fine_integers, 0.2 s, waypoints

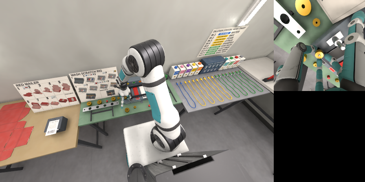R 492 161 77, 0 0 -100, -11 -99 0, 33, tips 0 -25 146, 110 -36 131, 14 20 147, -14 20 146, -112 -36 129. Base. Head -14 54. Camera 13 170 837, 56 -15 -81, -25 -97 0
49179,16140,7722,-31350,1698,48,3348,0,-2478,14625,11049,-3642,13122,1446,2007,14691,-1441,2006,14636,-11237,-3640,12905,0,0,0,-2501,9500

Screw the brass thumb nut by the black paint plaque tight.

49236,16164,7716,-31317,-2491,74,3320,0,-2421,14623,11421,-3751,12759,1436,2007,14697,-1441,2021,14633,-11224,-3643,12943,24,0,0,-2498,9500
